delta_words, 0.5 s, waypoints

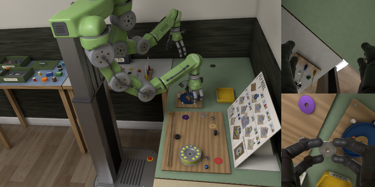R 202 964 1242, 0 100 -1, -33 0 94, 16, tips 19 -17 130, 18 15 130, -18 14 131, -18 -17 131. L 146 862 1670, 0 100 0, 54 0 -84, 126, tips 18 74 147, 18 -74 147, -18 -74 147, -18 74 147. Base. Camera 1041, -7 58 81, 99 12 0

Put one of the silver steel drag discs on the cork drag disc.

R left 17 up 10 away 93 cw 1 close 15t500505497i500490494m500490494r500512495 L right 0 B500500500
